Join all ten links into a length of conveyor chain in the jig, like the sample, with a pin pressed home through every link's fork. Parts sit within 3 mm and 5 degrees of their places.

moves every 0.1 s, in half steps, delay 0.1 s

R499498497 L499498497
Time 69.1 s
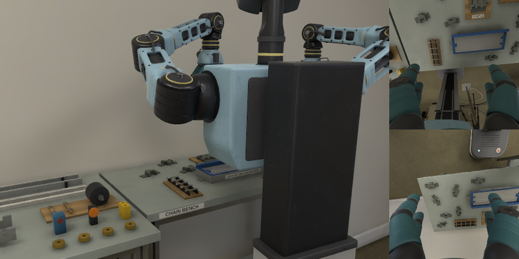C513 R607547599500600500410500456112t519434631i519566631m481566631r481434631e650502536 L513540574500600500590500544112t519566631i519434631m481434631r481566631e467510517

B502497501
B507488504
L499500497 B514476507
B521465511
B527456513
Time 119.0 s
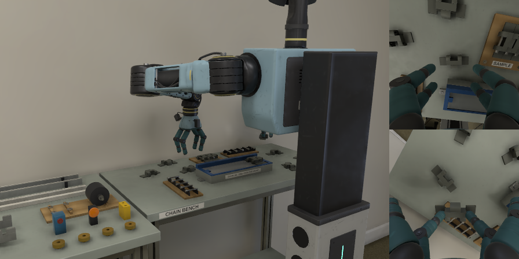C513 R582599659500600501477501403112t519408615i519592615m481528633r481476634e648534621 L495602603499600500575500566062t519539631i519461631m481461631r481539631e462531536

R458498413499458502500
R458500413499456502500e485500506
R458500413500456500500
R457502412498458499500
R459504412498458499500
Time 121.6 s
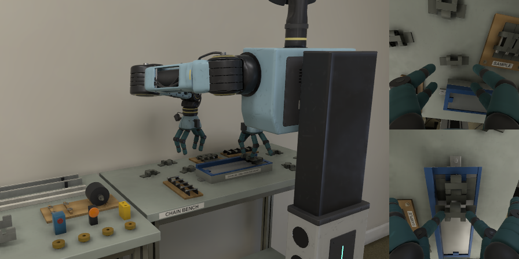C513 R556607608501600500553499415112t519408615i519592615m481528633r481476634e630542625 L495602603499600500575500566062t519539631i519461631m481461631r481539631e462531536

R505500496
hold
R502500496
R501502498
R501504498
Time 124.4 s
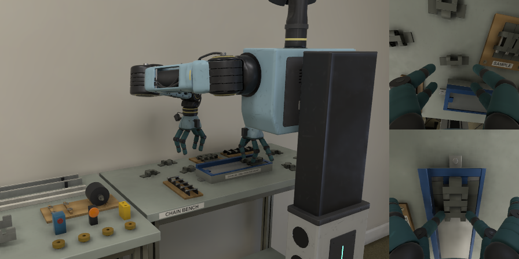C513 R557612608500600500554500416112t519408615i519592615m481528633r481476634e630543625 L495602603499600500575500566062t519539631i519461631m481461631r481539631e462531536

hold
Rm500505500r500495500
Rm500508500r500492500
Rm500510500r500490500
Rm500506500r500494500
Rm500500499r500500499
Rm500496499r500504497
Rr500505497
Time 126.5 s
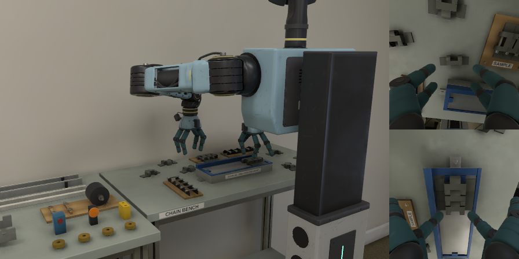C513 R557606608500600500554500416112t519408615i519592615m481533631r481472631e631541625 L495602603500600500575500566062t519539631i519461631m481461631r481539631e462531536

R550460505500514500500
R562470507500530500500
R570482506500542500500
R571490507500546500500
R571496507499546497500
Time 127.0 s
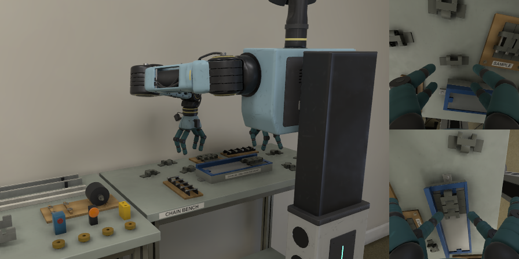C513 R569599609499600501538501408112t519408615i519592615m481533631r481472631e642537623 L495602603500600500575500566062t519539631i519461631m481461631r481539631e462531536

R571498507499544497500
R571500507498544499500
R571502507500546500500
R571504507500546500500
R571506507501546498500
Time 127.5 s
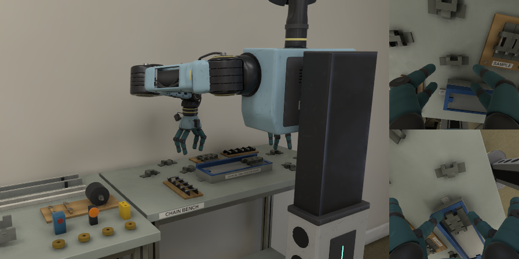C513 R583599611499600500509500400112t519408615i519592615m481533631r481472631e659533616 L495602603500600500575500566062t519539631i519461631m481461631r481539631e462531536

R571508507499546497500
R571508507498546499500
R571508507498546499500
R571508507500544500500
R571510507501544498500
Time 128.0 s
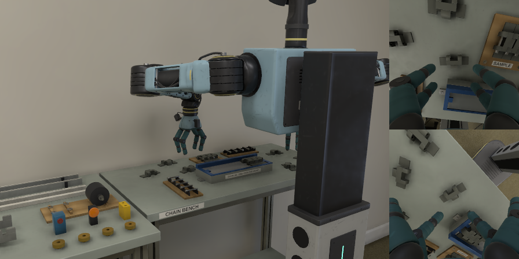C513 R600601613500600500471500404112t519408615i519592615m481533631r481472631e672528604 L495602603500600500575500566062t519539631i519461631m481461631r481539631e462531536

R570510509501544498500
R570512509501546498500
R570512509500546500500
R570514506500546500500
R570516506500546500500e522480448
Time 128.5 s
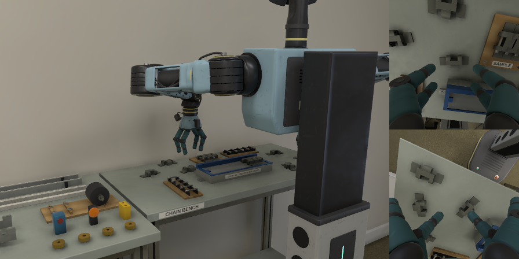C513 R615604616500600500441500420112t519408615i519592615m481533631r481472631e681521591 L495602603500600500575500566062t519539631i519461631m481461631r481539631e463531536

R568518505500546500500
R567520507500544500500
R565524506501538498500
R562526507501532498500
R552528505501520498500
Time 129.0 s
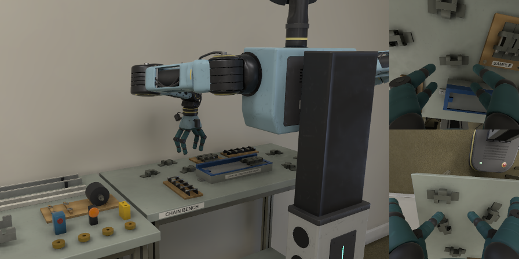C513 R630608617500600500418500443112t519408615i519592615m481533631r481472631e685516581 L496602603499600500575500566062t519539631i519461631m481461631r481539631e463531536

R539528503
R523524499
R512516500
R504508497
hold
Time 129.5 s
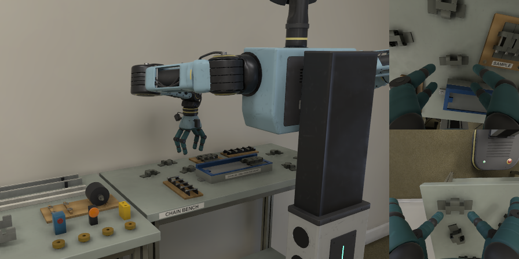C513 R636614618500600500415500448112t519408615i519592615m481533631r481472631e685515579 L496602603499600500575500566062t519539631i519461631m481461631r481539631e463531536

R499500497
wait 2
R499502497
R499506497
R499514497
R500518500
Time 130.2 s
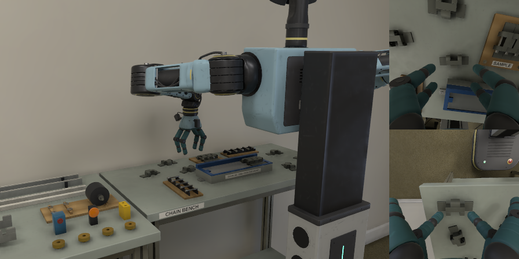C513 R636615618500600500415500448112t519408615i519592615m481533631r481472631e685515579 L495602603499600500575500566062t519539631i519461631m481461631r481539631e463531536

R500522500
R501522498499502502500
R499518497
R497512496
R499506497
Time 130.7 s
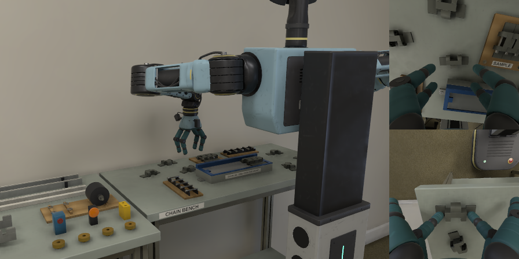C513 R636619619499600500414499448112t519408615i519592615m481533631r481472631e684517582 L495602603499600500575500566062t519539631i519461631m481461631r481539631e463531536

hold
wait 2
Rm500493500r500508500
Rm500487500r500511500
hold
Rm500485499r500513499
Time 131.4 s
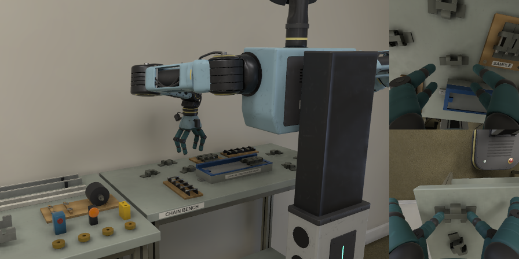C513 R636620619499600500414499449112t519408615i519592615m481530632r481475631e684517583 L495602603499600500575500566062t519539631i519461631m481461631r481539631e463531536

Rm500484498r500514498
hold
Rm500485497
Rr500514497
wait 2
R499496497
R498488499
R495474502
R489462503500498500500
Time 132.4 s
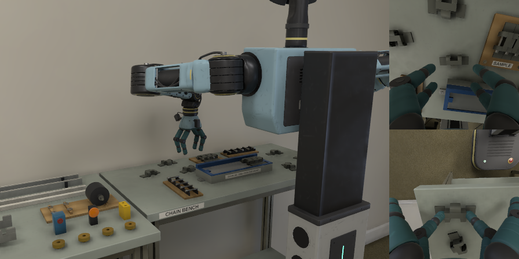C513 R636619619499600500414499449112t519408615i519592615m481529633r481476633e684517582 L495602603499600500575500566062t519539631i519461631m481461631r481539631e463531536

R473452503500490500500e502504492
R458448507500478500500
R442450507500466500500
R433456506500460500500
R424464502500456500500
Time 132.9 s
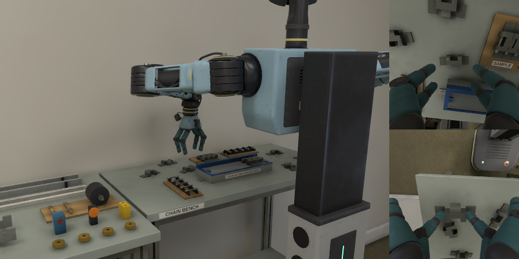C513 R632611620499600500418499442112t519408615i519592615m481528633r481476633e685517582 L495602603499600500575500566062t519539631i519461631m481461631r481539631e462531536

R421470498500454500500
R420476493500452500500
R419480490500452500500
R418482487500454500500
R418484487502454501500
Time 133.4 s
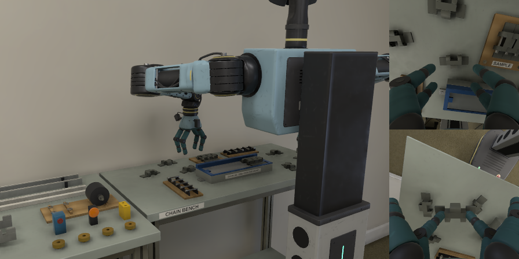C513 R614604620500600499445500416112t519408615i519592615m481528633r481476633e680522593 L495602603499600500575500566062t519539631i519461631m481461631r481539631e463531536

R417488484501454503500
R418490483499454502500
R419492481499454502500
R419494481500454500500e434528562
R418496478502454501500e429524559
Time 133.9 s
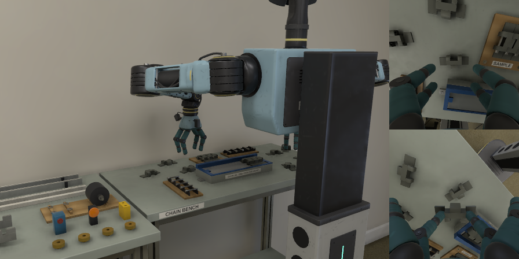C513 R596601617500600499477499403112t519408615i519592615m481528633r481476633e670529607 L495602603499600500575500566062t519539631i519461631m481461631r481539631e463531536

R417496477502454501500
R419498476500454500500
R419498476499454502500
R419500476499454502500
R420502475501454503500
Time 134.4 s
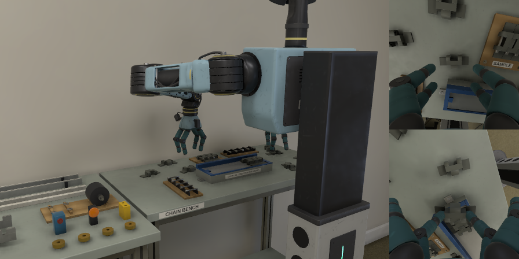C513 R579601613501600499511499401112t519408615i519592615m481528633r481476633e654535618 L495602603499600500575500566062t519539631i519461631m481461631r481539631e463531536

R421504473502454501500
R422506471502454501500
R422508471500458500500
R426512473499466502500e416512516
R438518475499478502500
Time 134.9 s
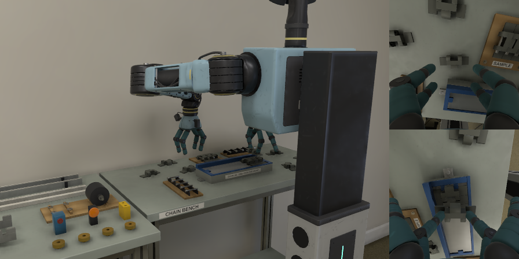C513 R561602608501600499544499410112t519408615i519592615m481528633r481476633e635540625 L495602603499600500575500566062t519539631i519461631m481461631r481539631e463531536

R453524481
R473524487
R486518492
R497510496
hold
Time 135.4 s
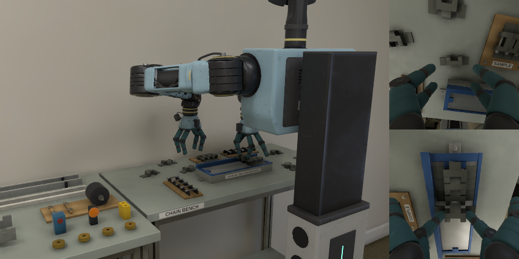C513 R552607605501600499553499415112t519408615i519592615m481528633r481476633e624542626 L495602603499600500575500566062t519539631i519461631m481461631r481539631e462531536

hold
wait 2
R499500497
hold
R500500496502498501500
hold
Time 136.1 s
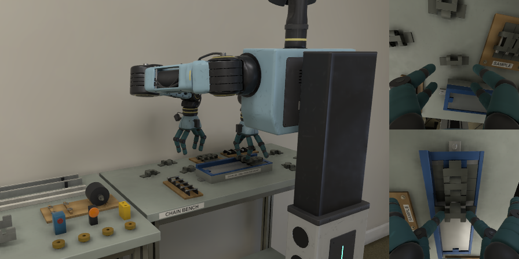C513 R551608604500600499553499415112t519408615i519592615m481528633r481476633e624543626 L495602603500600500575500566062t519539631i519461631m481461631r481539631e462531536

R502500496
R501502498
R501504498
hold
R501502498
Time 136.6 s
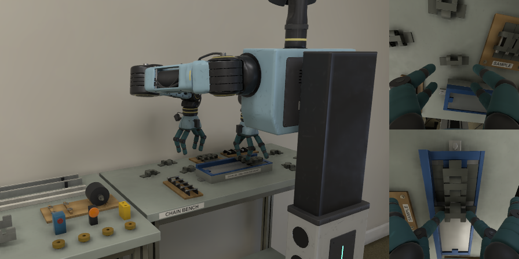C513 R551608604500600500553500415112t519408615i519592615m481528633r481476633e624543626 L495602603500600500575500566062t519539631i519461631m481461631r481539631e462531536

R501504498
R501506498
R501508498
R501508498
R501508498
